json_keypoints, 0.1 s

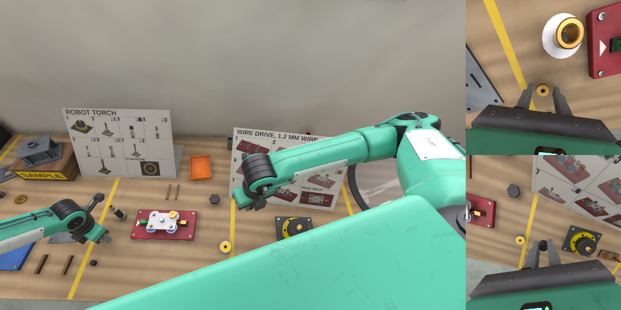R 369 -161 183, 5 0 -100, 11 -99 0, 17. L 483 355 23, 0 1 -100, -70 -71 0, 41. Base. Head -18 53. Camera 126 -22 815, 57 -19 -80, -31 -95 0
{"right": {"points": [363.4, -161.8, 302.4, 367.1, -142.9, 182.6, 371.2, -179.6, 182.6]}, "left": {"points": [483.1, 354.0, 142.5, 461.4, 333.3, 22.5, 503.9, 376.5, 22.6]}, "base": [0.0, 0.0, 0.000], "head": [-0.314, 0.925]}

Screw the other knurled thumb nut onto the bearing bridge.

{"right": {"points": [363.2, -161.6, 302.5, 367.9, -151.0, 182.6, 370.1, -170.9, 182.6]}, "left": {"points": [482.4, 353.9, 136.6, 460.8, 333.2, 16.5, 503.3, 376.3, 16.7]}, "head": [-0.313, 0.925]}
